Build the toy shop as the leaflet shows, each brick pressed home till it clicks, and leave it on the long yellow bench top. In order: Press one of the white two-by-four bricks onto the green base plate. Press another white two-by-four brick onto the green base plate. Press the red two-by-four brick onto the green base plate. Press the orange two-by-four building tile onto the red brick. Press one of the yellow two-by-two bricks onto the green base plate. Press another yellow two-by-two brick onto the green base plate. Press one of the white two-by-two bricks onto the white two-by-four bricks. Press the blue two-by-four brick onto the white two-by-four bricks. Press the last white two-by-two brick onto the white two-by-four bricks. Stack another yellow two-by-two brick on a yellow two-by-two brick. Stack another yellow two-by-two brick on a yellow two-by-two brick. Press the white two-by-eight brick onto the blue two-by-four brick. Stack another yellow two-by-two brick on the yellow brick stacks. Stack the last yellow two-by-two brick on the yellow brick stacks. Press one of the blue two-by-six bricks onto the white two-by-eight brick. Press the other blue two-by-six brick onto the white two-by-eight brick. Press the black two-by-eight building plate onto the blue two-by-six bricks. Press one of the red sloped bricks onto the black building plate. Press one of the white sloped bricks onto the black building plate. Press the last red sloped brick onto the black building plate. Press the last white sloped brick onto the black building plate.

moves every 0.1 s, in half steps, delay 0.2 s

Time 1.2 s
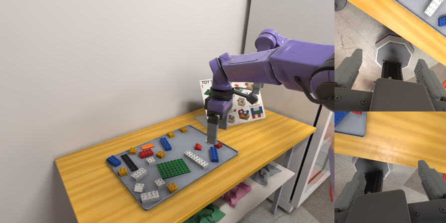C525 R602586483501600501552499585094e681559494 L539593399501600500552500585094e564523322

hold
R489500501
R473500506
R447500512
R421500520
R415502521
R425502518
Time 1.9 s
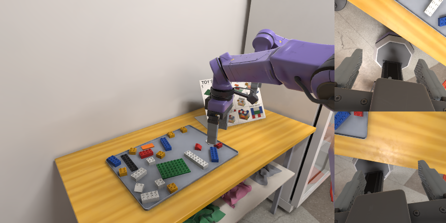C525 R596586484501600501552499585094e675556493 L539593399501600500552500585094e564523322

R449502511
hold
hold
R500498500
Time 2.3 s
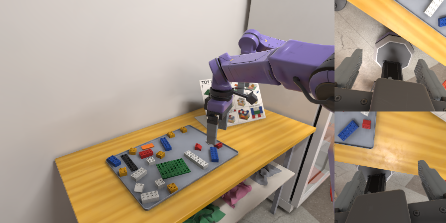C525 R585586487502600501552499585094e666554492 L538593399501600500552500585094e564523322

hold
hold
R500496500 L500496500
R500488500e498490501 L500486500e500488500
R500474500e498476501 L500472500e500472500
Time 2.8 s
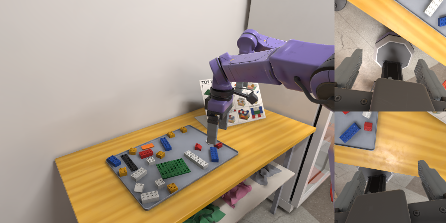C525 R584586487501600501552499585094e665554492 L539593399501600500552500585094e564523322

R500458500e499460503 L500458500e500456500
R500444500e500448500 L502446499e502448499
R500436500e499442498 L502438499e503444498
R500434500e499440498 L502436499e503444498
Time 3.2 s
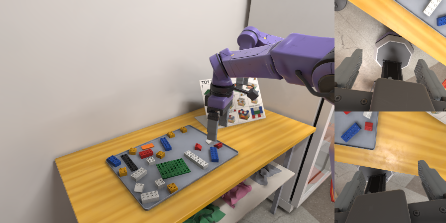C525 R584581487501600501552499585094e665548492 L539588399501600500552500585094e564517322

R500440500e499444498 L500440500e502444499
R500446500e500446500 L500444500e500446500
R500448500e500446500 L500446500e500446500
R500448500e500446500 L500446500e500446500
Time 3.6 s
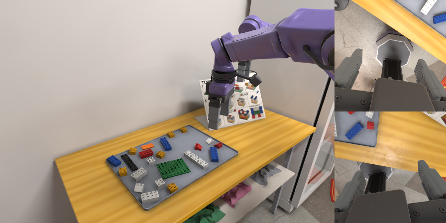C525 R584571487501600501552499585094e665539492 L539577398501600500552500585094e564507322

R502446499e500446500 L500448500e500446500
R502446499e500448500 L500448500e500448500
R502448499e500448500 L500450500e500448500
R500448500e500448500 L500448500e500448500
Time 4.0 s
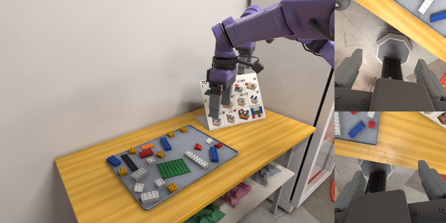C525 R584562487501600501552499585094e665529492 L539568399501600500552500585094e564498322

R500448500e500446500 L500446500e500448500
R500448500e500448500 L499448498e500448500
R500450500e500450500 L500450500e500448500
R500456500e501454502 L500456500e497450499
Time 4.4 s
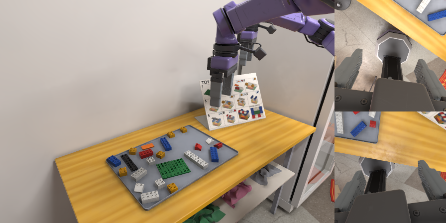C525 R584553487501600501552499585094e665520492 L539559399501600500552500585094e564489322

R500468500e502462503 L500468500e496458500
R500482500
hold
hold
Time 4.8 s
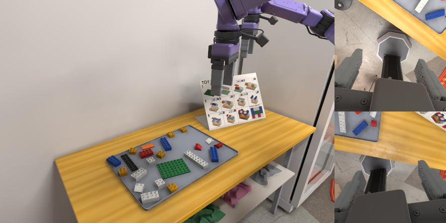C525 R584546487501600501552499585094e665514492 L539552399501600500552500585094e564482322

L500498500
hold
hold
B501500499
B506500492
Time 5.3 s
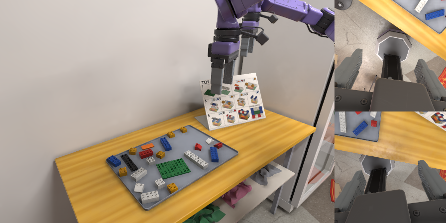C525 R584545487501600501552499585094e665513492 L539552399501600500552500585094e564482322

B516500480
B528499463
R496504509 B540498449
R495506512 L494504513 B549497437
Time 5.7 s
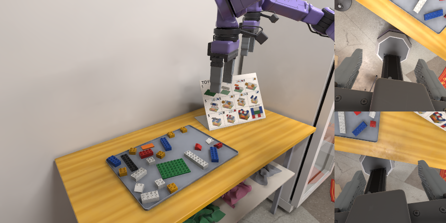C525 R586544490501600501555498584094e667513495 L537551403500600500555500583094e557482329

B556497430
B560496423
R504500500 B562495420
R504498500500502500500 B561495421
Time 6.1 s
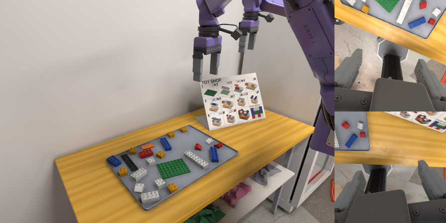C525 R592545514501600501569499572094e675514503 L529552437501600500569500572094e536482361

B557496429
B550497438
B542498448
R500496493 B532498460
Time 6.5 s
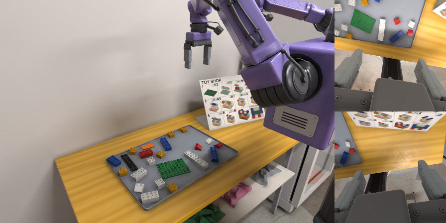C525 R607545538501600500583499555094e685514509 L529552476501600499583500556094e519482399

B520499475
R499496491 L501496490
hold
R497496490
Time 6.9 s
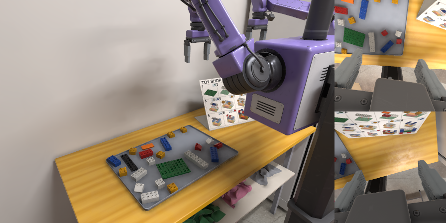C525 R616546549501600500588499547094e688513512 L532552495501600499588500547094e515482415

R497498495500498500500
R499502503500498500500
hold
hold
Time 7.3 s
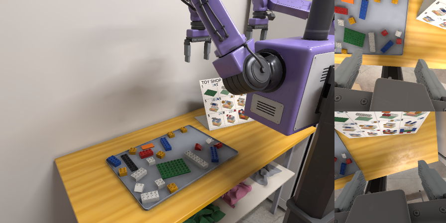C525 R615545547501600500588499547094e688513512 L532551493501600500588500548094e515482414

hold
hold
hold
hold
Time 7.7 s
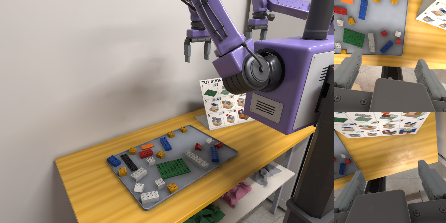C525 R615545548501600500588499548094e688513512 L532552494501600499588500547094e515482415

hold
hold
L499504498499502498500
L496512498500508496500
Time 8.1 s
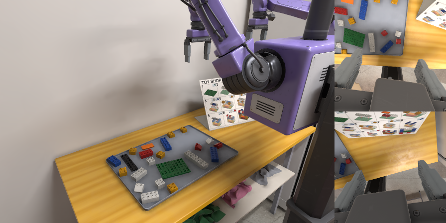C525 R615545548501600500588499548094e688513511 L532552494501600499588500547094e515482415

L494526497499514491500e463526503
L487542498499522487500e440544504
L482558497501528481500e421562504
L475570493503532477500e411580498
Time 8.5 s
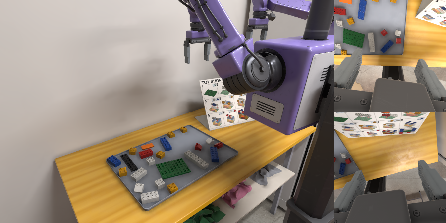C525 R616545547501600500588499548094e688513511 L531554493503600499590497543094e510485415

L468582488507534475500e403596488
L459592484511534475500e401614476
L448602477514534476500e404628461
L434610469517532477500e412640442
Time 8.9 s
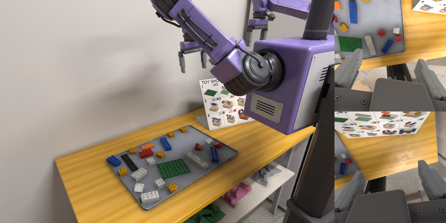C525 R615545548501600500588499548094e688513512 L527566492516599499596485525094e494500414

L420618456520526482500e425642421
L406624441521520488500e442638402
L395626422519514496500e460628382
L385626400515512503500e480612369
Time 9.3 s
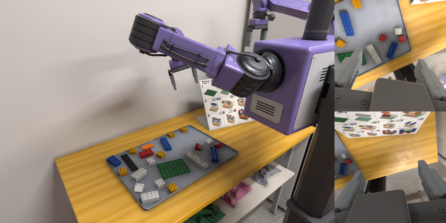C525 R615545548501600500588499548094e688514511 L515586487529596505595471505094e481524402

Re498500501 L377622381511508512500e499590362
L376612364506506519500e518562363
L378598351501504525500e530538368
L386580344494504529500e536518378
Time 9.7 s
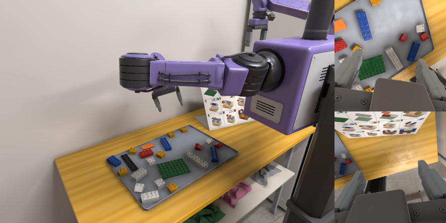C525 R615545548501600500588499548094e688514512 L495607470528595512596472496094e479541379

L397564345489506529500e539504390
L409546354486506529500e538490409
L426530370484508525500e536480426
L441516393486506520500e531476450
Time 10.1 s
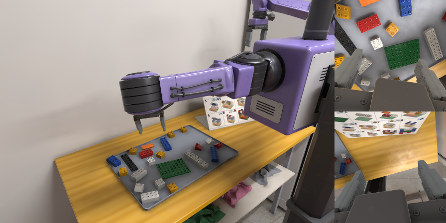C525 R615545547501600500588499548094e688513512 L478620447515598509599486494094e484543363

L459508424488506516500
L475504457
hold
L497500495
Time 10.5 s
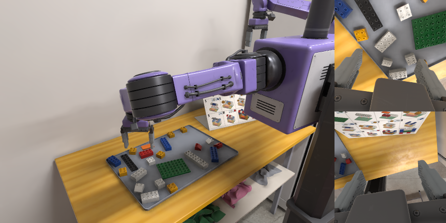C525 R615545547501600500588499548094e689513512 L466624426501600501599499490094e491539352

L500500500498500501500
hold
hold
L500518500500512500491
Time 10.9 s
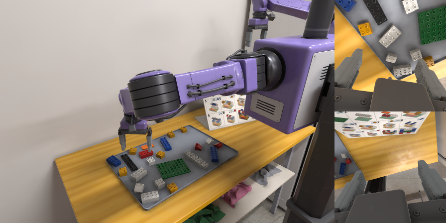C525 R615545548501600500588499548094e688513512 L465624425500600500599500490094e491539351

L500540500500526500469
L501572502500548500500
L499590503500566500481
L499598503500576500500
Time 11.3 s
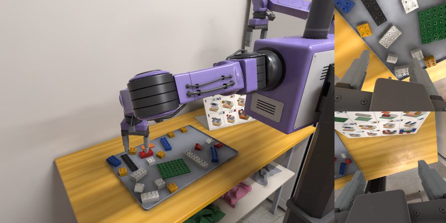C525 R615545547501600500588499548094e688513512 L465627425500600499598500481063e490540353

L499592503498574501500
L501580502501552502500
L500566500501526502500
L502544499
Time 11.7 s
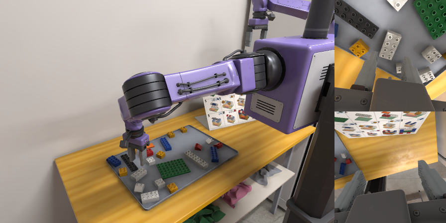C525 R615545548501600500588499548094e689513512 L465642426500600499585499447044e486542359

hold
hold
hold
hold
